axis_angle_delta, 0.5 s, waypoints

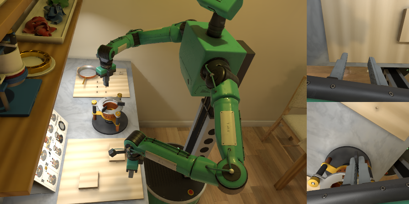R 561 -137 189, 0 0 -100, -77 -64 0, 5. L 445 409 101, 0 0 -100, -17 -99 0, 42. Base. Camera 562 965 1015, -21 -73 -65, -98 15 14

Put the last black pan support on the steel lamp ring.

right position: 0.0 6.9 0.0; rotation: -0.01 0.00 -1.00 14.4; gripper: 0.0
left position: 0.0 0.0 0.0
base: 0.0 0.0 0.0
